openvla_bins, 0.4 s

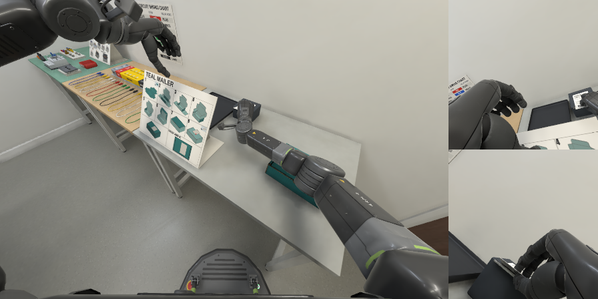R 90 -209 786, 8 -19 98, 6 -98 -20, 0, tips 15 40 123, 21 54 126, 4 53 124, -13 50 121, -28 52 109. L -151 -248 425, 27 34 90, -27 93 -27, 60, tips 15 -9 124, 21 -85 126, 4 -85 125, -13 -85 122, -27 -87 110. Base. Camera 1383, 0 -67 -75

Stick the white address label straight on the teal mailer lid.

131 114 118 128 128 128 0 128 128 128 128 128 128 128 128 128 128 128 128 128 127 128 128 128 128 128 128 128 160 128 128 128 128 128 128 128 128 128 128 128 128 128 128 128 128 128 128
